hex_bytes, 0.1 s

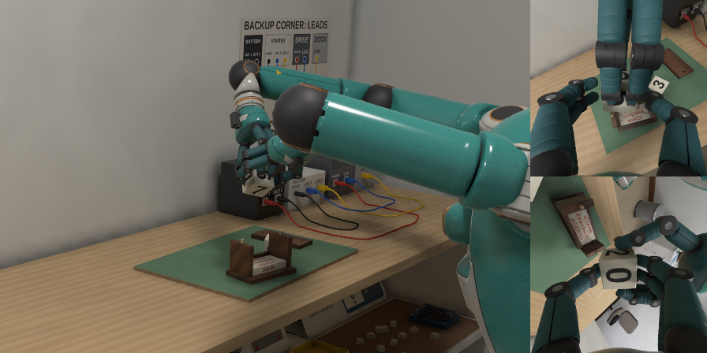R 3 360 1671, 14 74 -66, 51 -63 -59, 40, tips 0 -29 145, 12 28 146, -12 28 147. L 8 361 1655, -50 63 60, 86 25 45, 56, tips 0 37 146, 12 -37 147, -12 -36 147. Camera 564, 1 21 98, 100 -5 0

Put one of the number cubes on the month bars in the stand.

800800800800800800CD3800800800800800800800800800800800800800800800AF88008127FA8007E67FA8007E67FA
